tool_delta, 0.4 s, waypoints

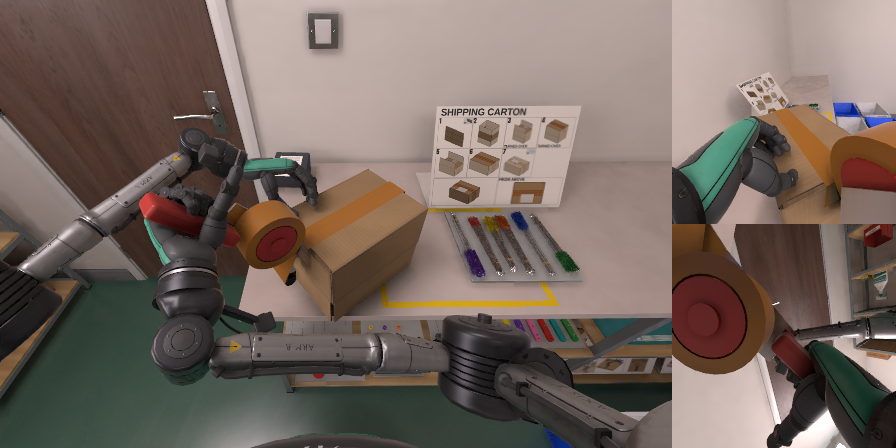R -163 235 313, 27 -50 83, -77 41 49, 45, tips 3 -20 118, 21 42 65, 6 38 66, -6 33 62, -13 27 68. L -69 388 423, 50 80 -33, -80 28 -53, 29, tips 16 -24 124, 21 -68 125, 4 -68 125, -12 -69 122, -28 -71 109. Base. Head 0 45. Camera 1432, 0 72 69, 100 0 0

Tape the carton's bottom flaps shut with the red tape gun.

R475487521500500499501t499500500i500503497m500499499r498501497l507502494 L496505508500500500513t489513500i500499500m500500500r499501500l500500500 B500500500
